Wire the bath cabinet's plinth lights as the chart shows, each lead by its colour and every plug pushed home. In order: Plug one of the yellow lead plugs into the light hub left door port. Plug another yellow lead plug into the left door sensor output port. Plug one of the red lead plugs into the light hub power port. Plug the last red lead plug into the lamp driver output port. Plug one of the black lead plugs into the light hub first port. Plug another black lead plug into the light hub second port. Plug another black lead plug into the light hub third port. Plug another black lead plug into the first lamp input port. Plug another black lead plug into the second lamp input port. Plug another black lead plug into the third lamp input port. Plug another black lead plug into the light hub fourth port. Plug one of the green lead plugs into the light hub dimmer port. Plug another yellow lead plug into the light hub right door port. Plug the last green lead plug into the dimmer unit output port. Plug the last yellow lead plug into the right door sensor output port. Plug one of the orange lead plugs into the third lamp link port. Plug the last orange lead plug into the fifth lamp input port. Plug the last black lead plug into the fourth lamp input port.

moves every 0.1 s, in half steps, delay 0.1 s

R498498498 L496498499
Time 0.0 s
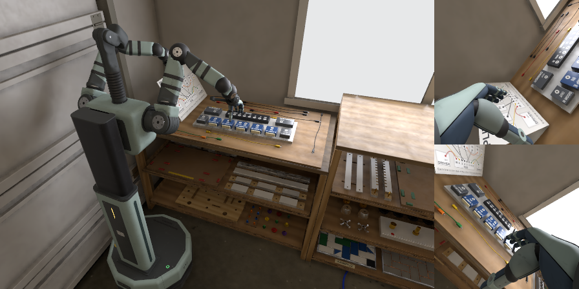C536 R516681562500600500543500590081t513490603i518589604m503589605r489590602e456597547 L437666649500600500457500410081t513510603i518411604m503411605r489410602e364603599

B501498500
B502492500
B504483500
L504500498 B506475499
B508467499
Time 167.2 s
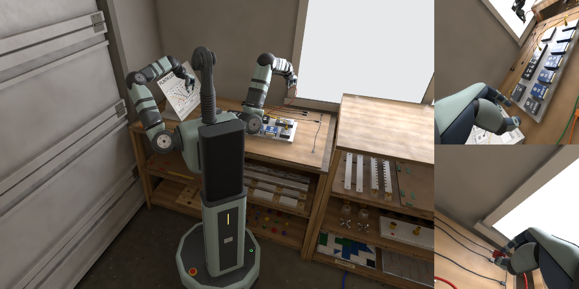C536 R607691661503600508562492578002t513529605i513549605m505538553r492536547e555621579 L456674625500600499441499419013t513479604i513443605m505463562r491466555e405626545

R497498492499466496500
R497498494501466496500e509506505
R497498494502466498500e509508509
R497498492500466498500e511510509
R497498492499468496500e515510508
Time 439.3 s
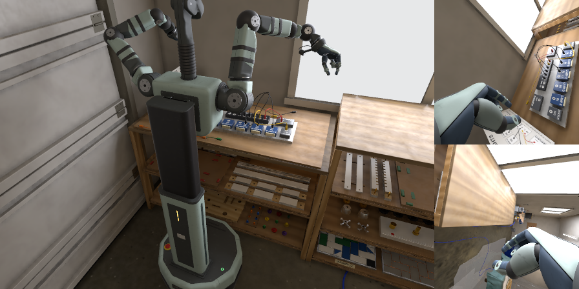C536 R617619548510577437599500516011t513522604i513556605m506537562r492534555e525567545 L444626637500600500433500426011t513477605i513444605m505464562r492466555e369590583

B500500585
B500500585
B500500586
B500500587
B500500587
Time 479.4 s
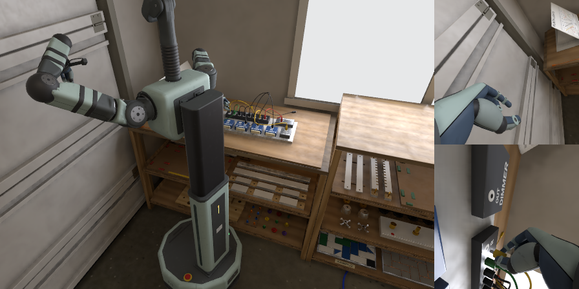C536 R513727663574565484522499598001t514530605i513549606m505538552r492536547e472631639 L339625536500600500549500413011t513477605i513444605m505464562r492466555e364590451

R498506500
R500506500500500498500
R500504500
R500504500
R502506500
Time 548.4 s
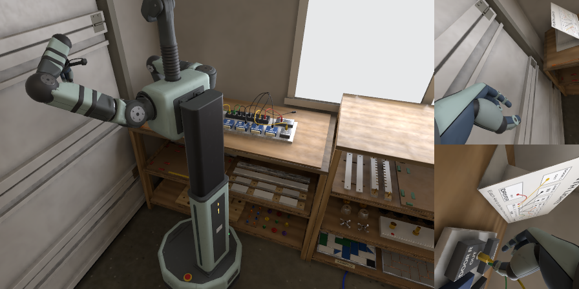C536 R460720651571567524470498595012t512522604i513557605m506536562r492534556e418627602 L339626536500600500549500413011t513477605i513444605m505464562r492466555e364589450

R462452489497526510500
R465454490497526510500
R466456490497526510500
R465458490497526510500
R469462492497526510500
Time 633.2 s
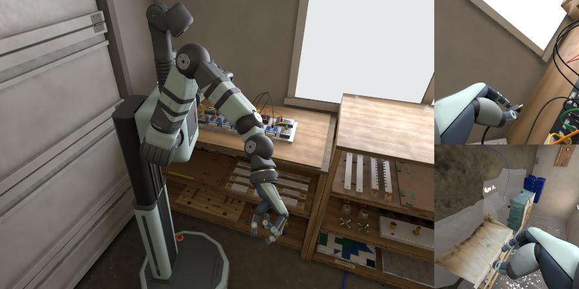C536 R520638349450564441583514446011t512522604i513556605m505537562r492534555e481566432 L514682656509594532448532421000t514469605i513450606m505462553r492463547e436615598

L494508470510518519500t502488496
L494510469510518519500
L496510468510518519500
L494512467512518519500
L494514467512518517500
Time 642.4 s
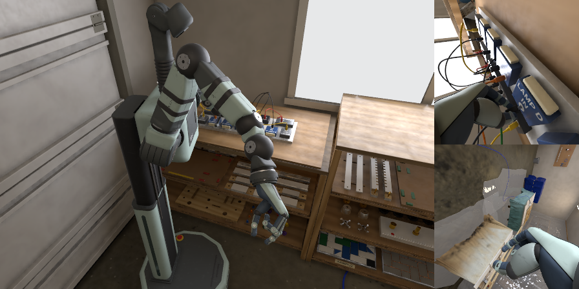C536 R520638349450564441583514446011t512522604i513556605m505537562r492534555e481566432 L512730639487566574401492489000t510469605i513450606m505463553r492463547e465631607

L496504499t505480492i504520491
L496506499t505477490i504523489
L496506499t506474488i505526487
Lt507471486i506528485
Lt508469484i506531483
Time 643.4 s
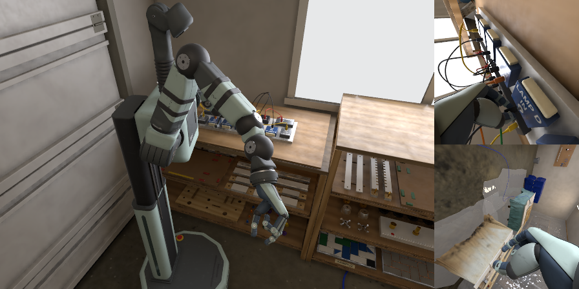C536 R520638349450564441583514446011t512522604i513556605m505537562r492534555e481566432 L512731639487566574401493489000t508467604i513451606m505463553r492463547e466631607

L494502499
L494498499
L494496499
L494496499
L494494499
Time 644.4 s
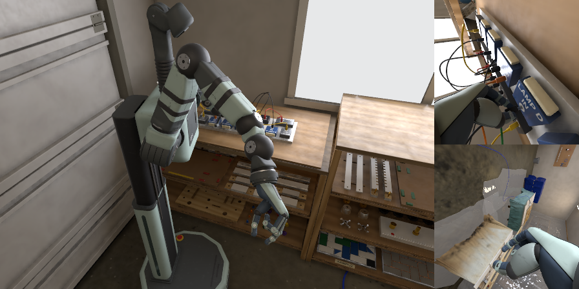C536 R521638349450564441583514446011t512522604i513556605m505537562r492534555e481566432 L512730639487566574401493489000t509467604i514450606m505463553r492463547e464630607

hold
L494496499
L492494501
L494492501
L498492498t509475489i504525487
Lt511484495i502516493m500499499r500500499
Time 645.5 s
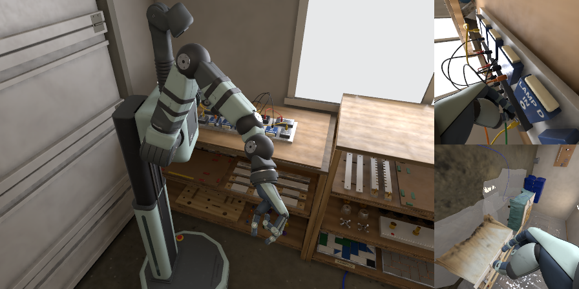C536 R521638349450564441583514446011t512522604i513556605m505537562r492534555e481566432 L511729639487566574401492489000t498461600i515459604m505461552r492464546e463629607

hold
hold
hold
L495494493
L490490483
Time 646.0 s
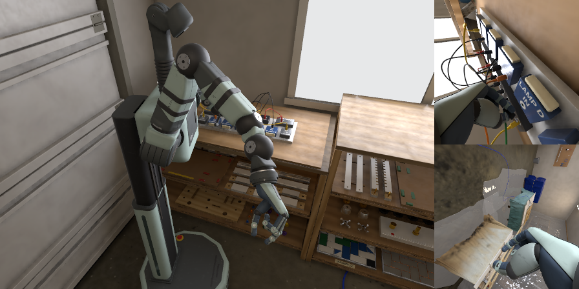C536 R520638349450564441583514446011t512522604i513556605m505537562r492534555e481566432 L511729639487566574401492489000t498461600i515459604m505461552r492464546e463629607

L487488473
L484490468
L481492464
L479494462
L479498462
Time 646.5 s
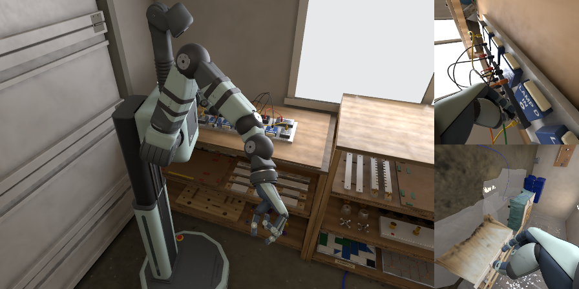C536 R520638349450564441583514446011t512522604i513556605m505537562r492534555e481566432 L508727632487566574401492489000t498461600i515459604m505461552r492464546e461628607

L483500462
L486500468
L487498475
L492498487
hold
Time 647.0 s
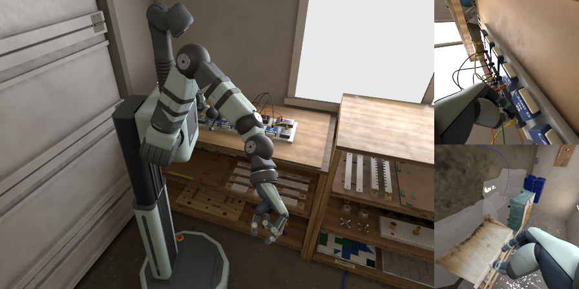C536 R521638349450564441583514446011t512522604i513556605m505537562r492534555e481566432 L504727624487566574401492489000t498461600i515459604m505461552r492464546e464630607

hold
hold
Lt513491499i501507497m500501501r500500501
L498498498t513498501i500501499m500502505r500501504
Lt513506503i499495501m500502507r500502505
Lt512509504i499493502r500502508
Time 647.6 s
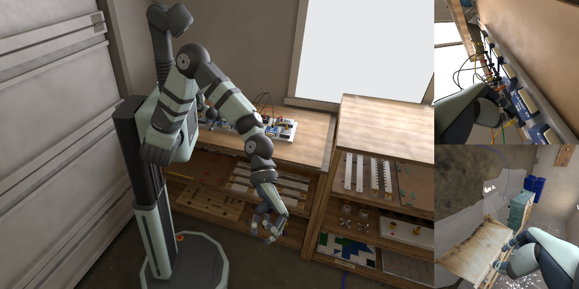C536 R520638349450564441583514446011t512522604i513556605m505537562r492534555e481566432 L504727623487566574401492489000t499461601i515458604m505463553r492464547e465630607

Lt512509503i498494501m500500505r500502506
Lt510506501m500500504
Lt505503501i499499500
Lt501500500
Lt498499500i500501500
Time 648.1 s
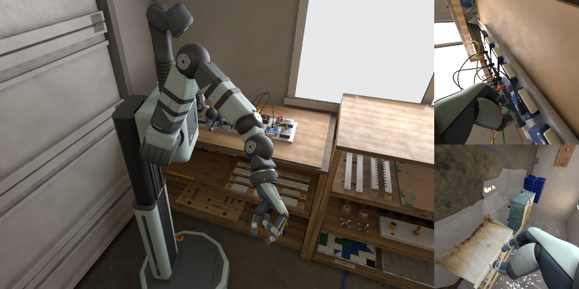C536 R520638349450564441583514446011t512522604i513556605m505537562r492534555e481566432 L504727623487566574401492489003t515472605i513450606m505464562r492467555e465630607

hold
Lt499499500
hold
hold
hold
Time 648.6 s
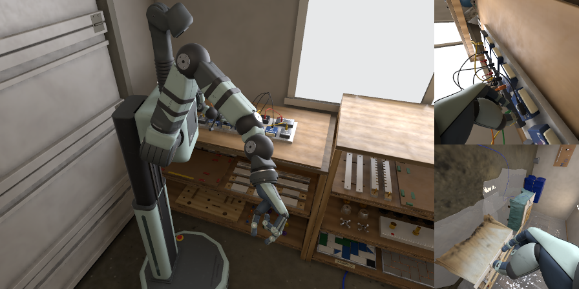C536 R520638349450564441583514446011t512522604i513556605m505537562r492534555e481566432 L504727623487566574401492489001t513471605i513451606m505464562r492467555e465630607

hold
hold
B500499502
B500494512
B500486528
B501479544
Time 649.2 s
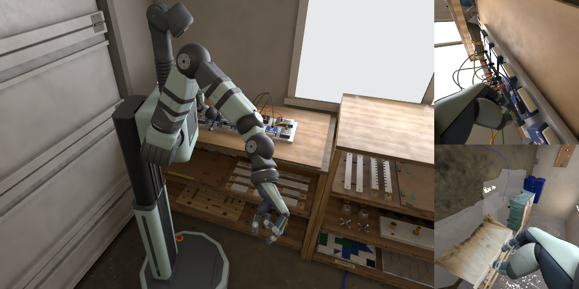C536 R522638349451564440583514447011t512522604i513556605m505537562r492534555e481566432 L502727624486566574401492488001t513471605i513451606m505464562r492467555e463630606

B502473556
B502469564
B502466570
B503466570
B502469563
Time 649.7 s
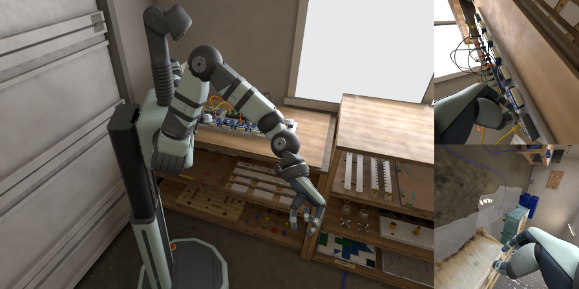C536 R548638354465564432593514466011t512522604i513556605m505537562r492534555e491566426 L470727618471566569406492467001t513471605i513451606m505464562r492467555e436630594

B502474555
B501480543
B501487527
B500495511
B501500505
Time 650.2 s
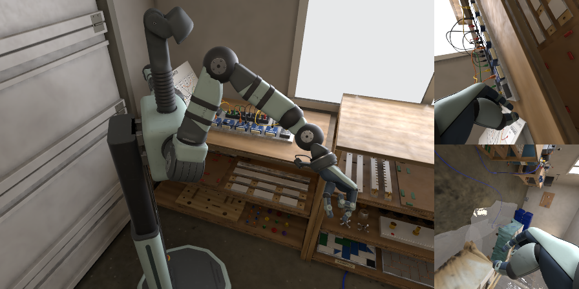C536 R569638363478564426597514483011t512522604i513556605m505537562r492534555e499566424 L445727609459566563413492451001t513471605i513451606m505464562r492467555e415630578

B501500510
B502500518
B503499525
B505499532
B506499539
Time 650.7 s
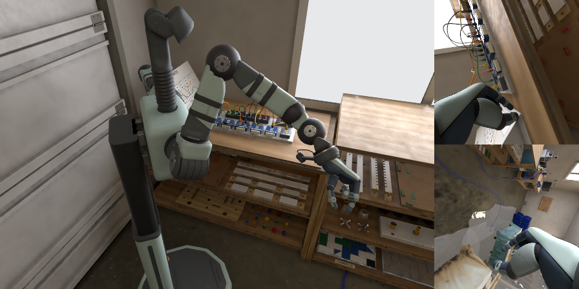C536 R575638372482564425598514489011t512522604i513556605m505537562r492534555e503566429 L436727609455566560417492445001t513471605i513451606m505464562r492467555e407630576

B507499545
B507499552
B508499557
B509499563
B509498568
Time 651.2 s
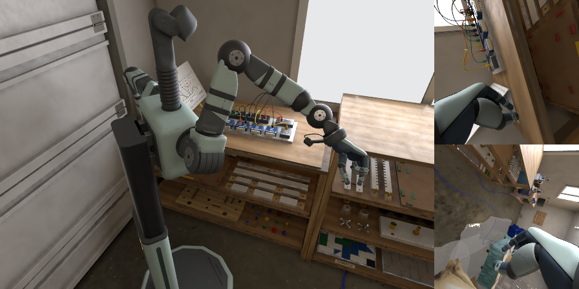C536 R591638395495564423599514505011t512522604i513556605m505537562r492534555e509566439 L415727607446566552426492433001t513471605i513451606m505464562r492467555e393630570

B510498572
B511498576
B511499578
B511499580
B512498582
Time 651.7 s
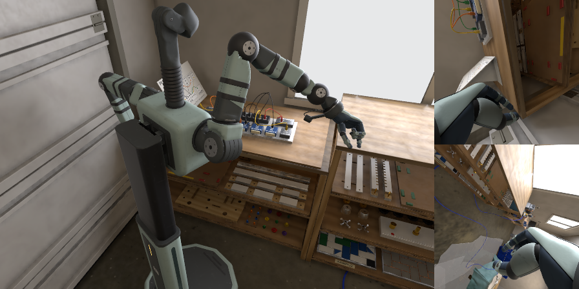C536 R607638438516564425594514532011t512522604i513556605m505537562r492534555e517566459 L380727594434566535448492415001t513471605i513451606m505464562r492467555e369630553

B512498586
B512499585
B512499586
B512498584
B512498585
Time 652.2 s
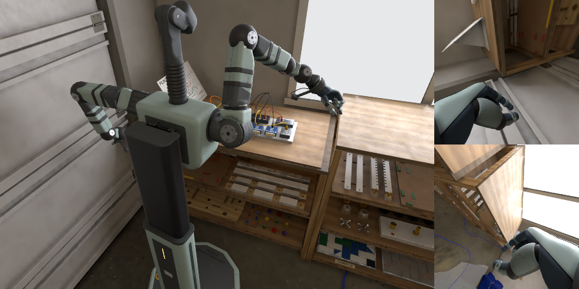C536 R610638491538564433579514559011t512522604i513556605m505537562r492534555e518566483 L346727570426566513476492403001t513471605i513451606m505464562r492467555e348630527

B511498581
B511499580
B511499576
B510498573
B509498568
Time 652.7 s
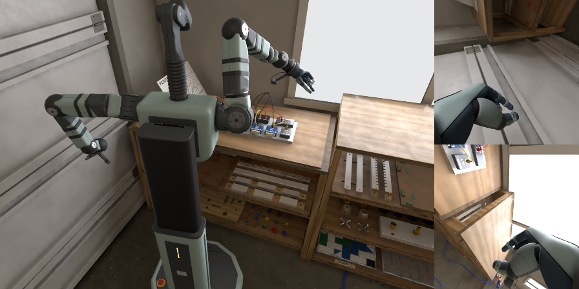C536 R597638541557564448558514580011t512522604i513556605m505537562r492534555e512566506 L322727537426566490507492401001t513471605i513451606m505464562r492467555e337630497

B509499563
B509499560
B508499554
B507499547
B506499541
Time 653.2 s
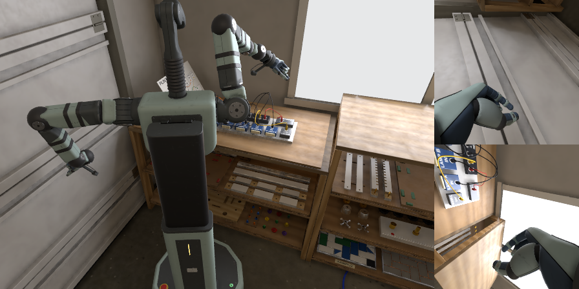C536 R577638576567564462538514592011t512522604i513556605m505537562r492534555e503566521 L311727508430566473529492405001t513471605i513451606m505464562r492467555e335630472

B504499535
B503499528
B503499520
B502500513
B501500506
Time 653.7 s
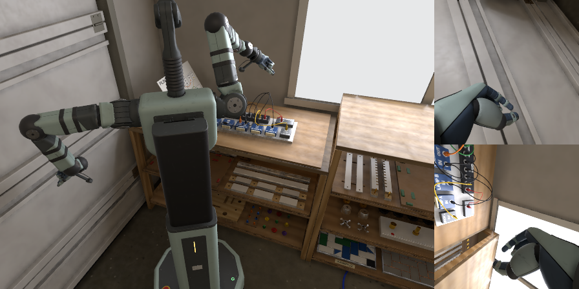C536 R564638591571564471526514595011t512522604i513556605m505537562r492534555e497566528 L308727492434566465541492409001t513471605i513451606m505464562r492467555e336630459

hold
hold
hold
R498512502501498504500
R493526509501498508500
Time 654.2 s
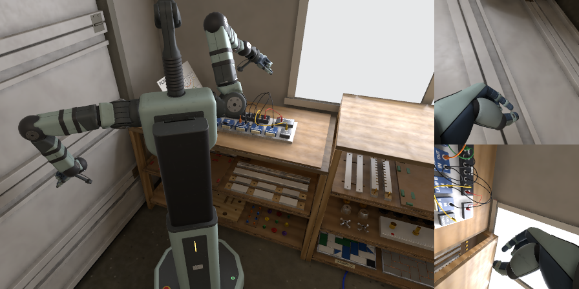C536 R563638593572564472525514596011t512522604i513556605m505537562r492534555e497566529 L308727490434566464542492409001t513471605i513451606m505464562r492467555e336630458

R488540516504496512500
R483548522504494514500
R477554527504494518500
R475556527504494518500
R471558522505494520500
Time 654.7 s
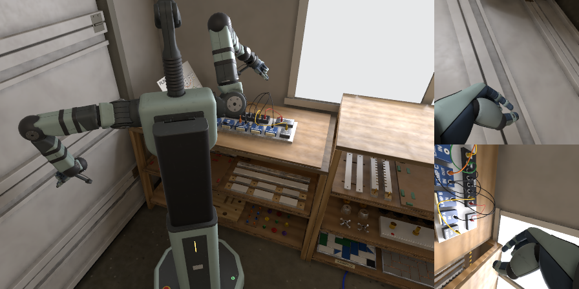C536 R558650599564573476519514597011t512522604i513556605m505537562r492534555e502568535 L308727490434566464542492409001t513471605i513451606m505464562r492467555e336630458

R468558516505494520500
R464556517505494522500
R464554517505496522500
R462556515507498521500
R461556513507498521500
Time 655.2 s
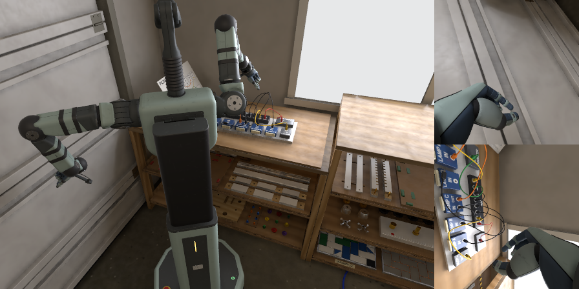C536 R548665604552584482513513598011t512522604i513556605m505537562r492534555e507570541 L308727490434566464542492409001t513471605i513451606m505464562r492467555e336630458

R459556513507498521500
R460552515507500523500
R460552515507502525500
R462552515509504525500
R459552513510506529500
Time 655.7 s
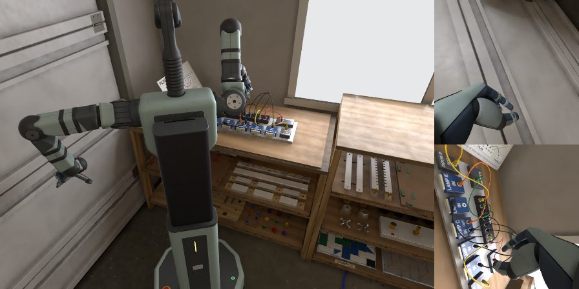C536 R537680609534593488510509599011t512522604i513556605m505537562r492534555e512576548 L308727490434566464542492409001t513471605i513451606m505464562r492467555e336630458

R457550513510508531500
R459548511508508531500
R461548509508510531500
R471542508510512531500
R477536509512514531500
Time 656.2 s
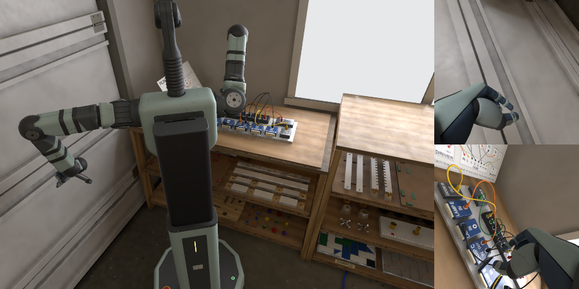C536 R524694613507600494516505599011t512522604i513556605m505537562r492534555e520584555 L308727490434566464542492409001t513471605i513451606m505464562r492467555e336630458

R487532508512516529500
R491532505509516527500
R493530505509516527500
R495526505511516527500
R495524507511518527500
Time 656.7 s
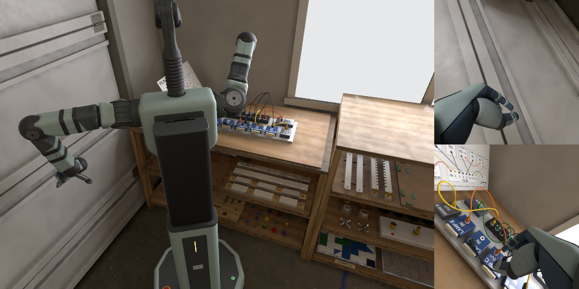C536 R518703616478597506531501595011t512522604i513556605m505537562r492534555e532594560 L308727490434566464542492409001t513471605i513451606m505464562r492467555e336630458

R495524507511518527500
R495524507513518527500
R495526507513520525500
R493524509513520525500
R495522511513520525500
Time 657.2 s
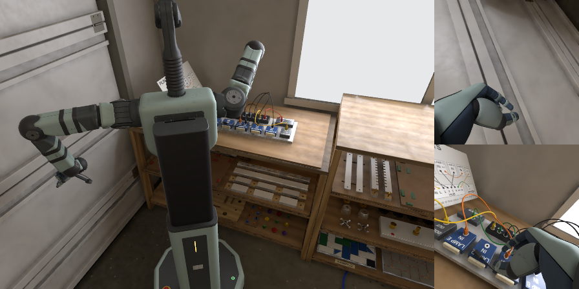C536 R516709618460589521545499589011t512522604i513556605m505537562r492534555e538603563 L308727490434566464542492409001t513471605i513451606m505464562r492467555e336630458

R498520512513520521500
R500518512512518519500
R499512510510514517500
R499508506508510513500
R500504502
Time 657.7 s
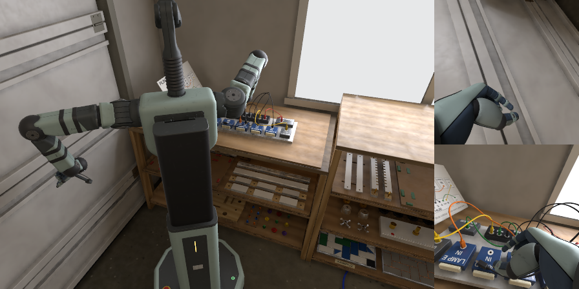C536 R515714623450578538560500580011t512522604i513556605m505537562r492534555e543613565 L308727490434566464542492409001t513471605i513451606m505464562r492467555e336630458

hold
hold
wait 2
R500498498
R498498500
hold
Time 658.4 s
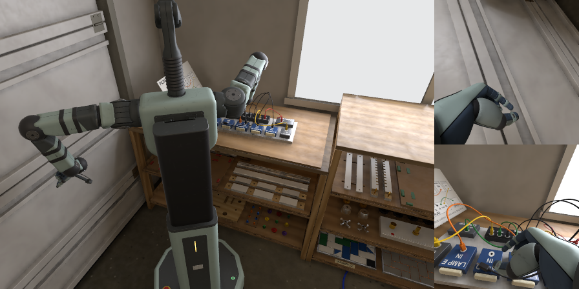C536 R514715623448576540561500579011t512522604i513556605m505537562r492534555e543615565 L308727490434566464542492409001t513471605i513451606m505464562r492467555e336630458

hold
hold
R500504500
R497510504
R493518509
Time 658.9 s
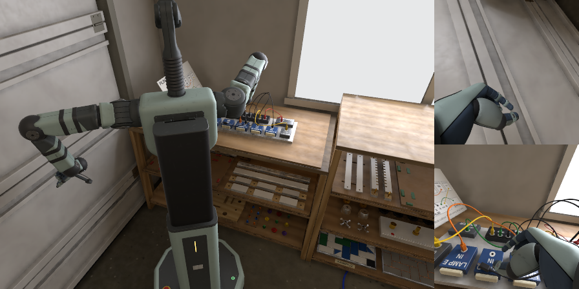C536 R514715624448576540561500579011t512522604i513556605m505537562r492534555e543615565 L308727490434566464542492409001t513471605i513451606m505464562r492467555e336630458

R491522511500498500500
R489526509
R489526509500498502500
R489528509500498502500
R489530509500496500500
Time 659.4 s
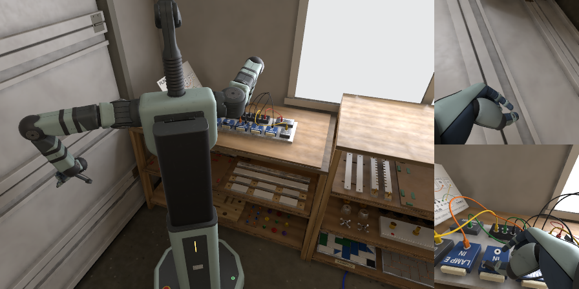C536 R510723627447575539560501580011t512522604i513556605m505537562r492534555e538623569 L308727490434566464542492409001t513471605i513451606m505464562r492467555e336630458

R489530509
R489530507
R491532505
R491530505
R494524503
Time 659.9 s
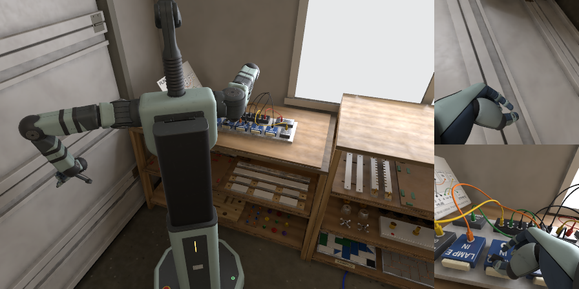C536 R507730629447576538559500581011t512522604i513556605m505537562r492534555e535629571 L308727490434566464542492409001t513471605i513451606m505464562r492467555e336630458

R498516502
R500506500
hold
R502500498
hold
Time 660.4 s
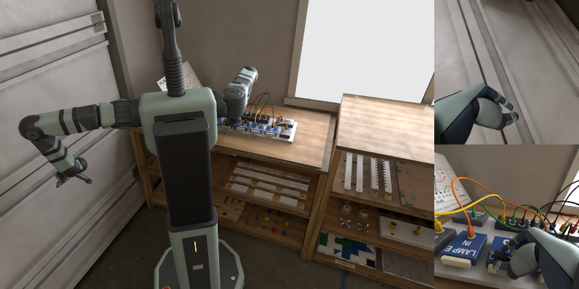C536 R507733630447576538559500581011t512522604i513556605m505537562r492534555e533633571 L308727490434566464542492409001t513471605i513451606m505464562r492467555e336630458

hold
R502502498
R504504498
hold
R504504498500500500500
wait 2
R503506496
